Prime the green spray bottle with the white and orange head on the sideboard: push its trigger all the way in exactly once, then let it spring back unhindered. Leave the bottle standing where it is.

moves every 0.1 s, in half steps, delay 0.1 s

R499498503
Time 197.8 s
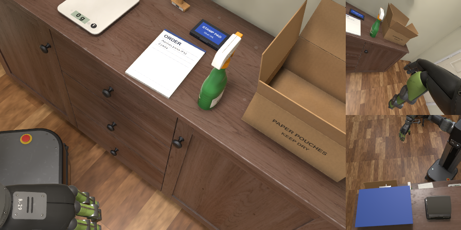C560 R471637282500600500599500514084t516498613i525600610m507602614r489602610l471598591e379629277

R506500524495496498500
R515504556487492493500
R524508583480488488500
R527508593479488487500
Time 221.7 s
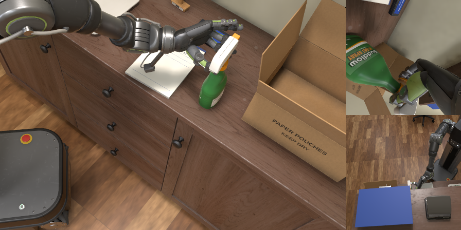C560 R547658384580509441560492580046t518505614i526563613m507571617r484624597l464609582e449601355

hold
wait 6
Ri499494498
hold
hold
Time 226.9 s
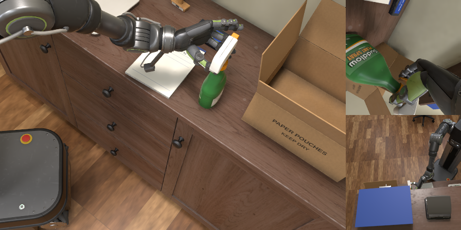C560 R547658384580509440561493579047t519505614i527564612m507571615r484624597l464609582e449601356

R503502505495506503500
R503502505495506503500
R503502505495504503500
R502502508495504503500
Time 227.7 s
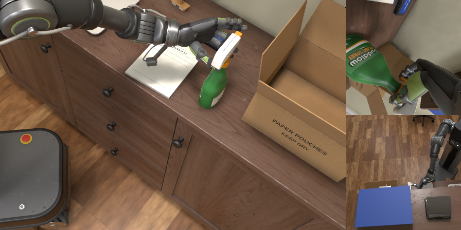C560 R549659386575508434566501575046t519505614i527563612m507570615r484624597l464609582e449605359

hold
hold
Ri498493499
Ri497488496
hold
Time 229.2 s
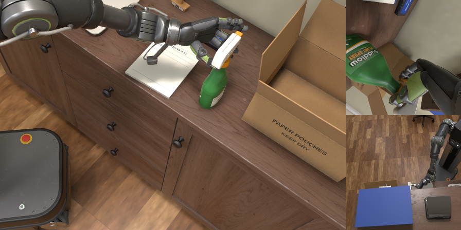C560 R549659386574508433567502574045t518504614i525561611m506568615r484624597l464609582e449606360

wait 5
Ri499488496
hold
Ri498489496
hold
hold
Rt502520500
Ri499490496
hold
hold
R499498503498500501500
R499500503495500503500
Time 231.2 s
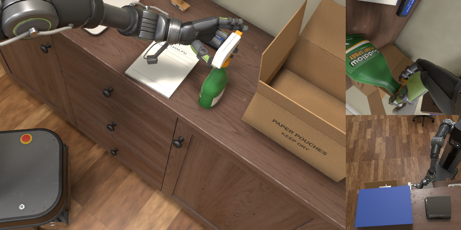C560 R550659387574507433567506574045t519503614i525560611m506567614r484624597l464609582e449606360

hold
hold
Ri499488495
Ri499489495
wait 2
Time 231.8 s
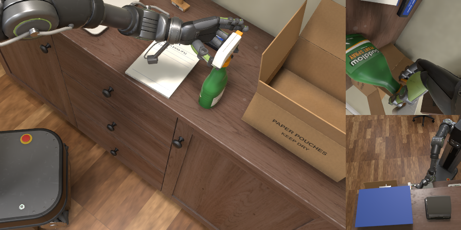C560 R550659387574507433567507574044t519503614i526559611m506567614r484624597l464609582e449607360

Ri498490496
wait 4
Rt498493499i500511502m500507500
Rt497489498m500510501
Rt497489498i499511502m499513502
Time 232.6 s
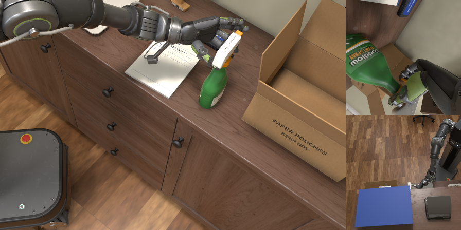C560 R550659387574507433567507574053t519499613i526566612m506571614r484624597l464609582e449607360

Rt498494499i497513501m499513502
Rt500502501i498513500m499513501
Rt501507502i500512500m500513500
Rt501508502i501508499m501513499
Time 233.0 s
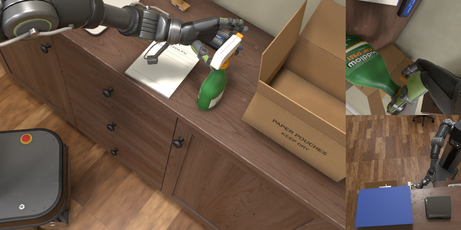C560 R550660387574507433567507574076t517492612i524582614m505586616r484624597l464609582e449607360

Rt501506501m501513498
Rt501508500i500507499m501510498
Rt501509500i500507499
Rt501508499i500507498
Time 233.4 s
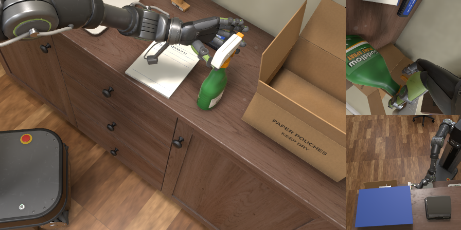C560 R550659387574507433567507574079t517500613i525588613m506601615r484624597l464609582e449607360

Rt501506500i501507498
Ri501507498
Rt501504500
Rt498496501i500505499m500497500r502489508l505493506
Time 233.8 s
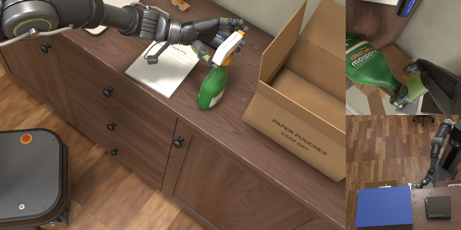C560 R550660387574507433567507574077t518505613i525593612m506602614r484624597l464609582e449607360

R495498498t498491500i500506498m500501500r504481512l507490508
R494498497t498490500m500501500
R493496492
R494496494r501494503l501497502
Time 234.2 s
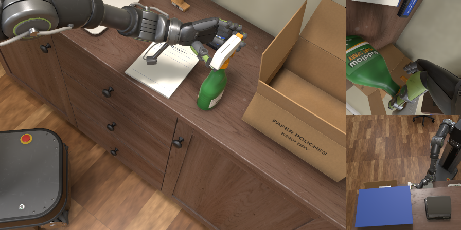C560 R549660386574507433567507574084t516496613i525599610m506602614r488607608l470600589e449606360

R493498492t500502500i500501500
R493500495
R493498495
R492498498t500501500
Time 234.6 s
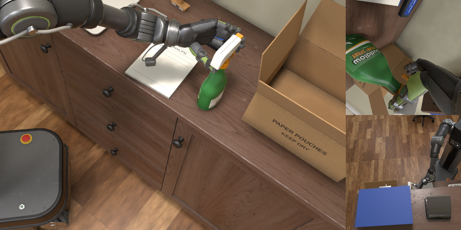C560 R548660385574507433567507574084t516497613i525601610m506602614r488602610l470598591e449604359

R489498501
R486498508
R480498513
R474498519
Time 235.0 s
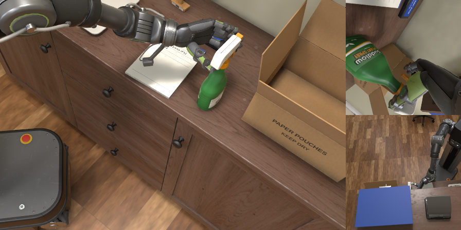C560 R547660386574507433567507574084t516498613i525600610m506602614r488602610l470598591e448603359

R465498524
R458498528
R451496527502498499500
R446492526503498496500e489474504
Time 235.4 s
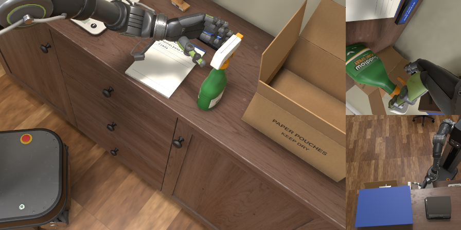C560 R540660390574507433567507574084t516498613i525600610m506602614r488602610l470598591e447601361

R439488518506496494500
R435484511510496492500
R434480500512494493500
R434476493512494493500
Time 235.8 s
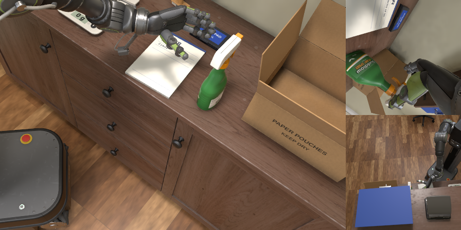C560 R529658393576508436564501577084t516498613i525600610m506602614r488602610l470598591e445595362

R436476483510494492500
R440478479510496492500e488462482
R449482478508498493500e491470480
R460484481507498496500
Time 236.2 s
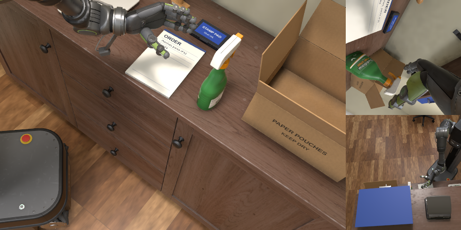C560 R517654391579509440561492579084t516498613i525600610m506602614r488602610l470598591e442586360

R475490489
hold
hold
hold
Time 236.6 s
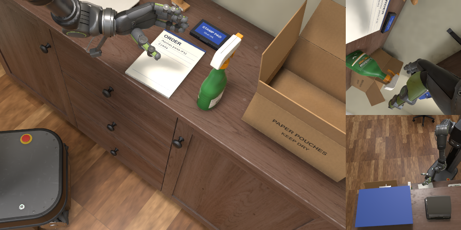C560 R513652389580509441560490579084t516498613i525600610m506602614r488602610l470598591e440583357

hold
hold
R499500498
hold
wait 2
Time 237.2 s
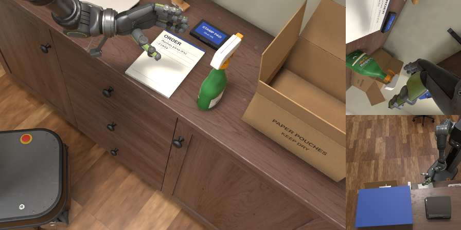C560 R514652388580509440560490579084t516498613i525600610m506602614r488602610l470598591e441583357

hold
hold
hold
hold
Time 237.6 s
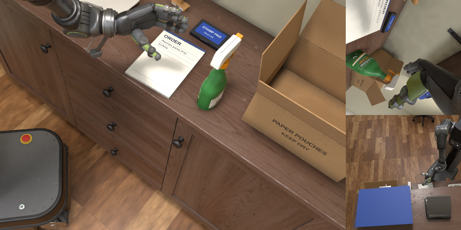C560 R514652388580509440560490579084t516498613i525600610m506602614r488602610l470598591e441583357

hold
hold
hold
hold
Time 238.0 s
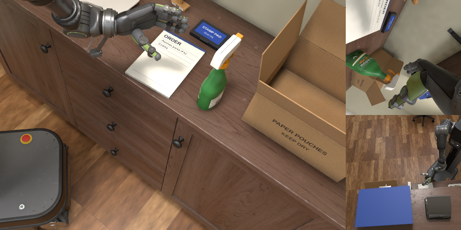C560 R514652388580509440560490579084t516498613i525600610m506602614r488602610l470598591e441583357

done
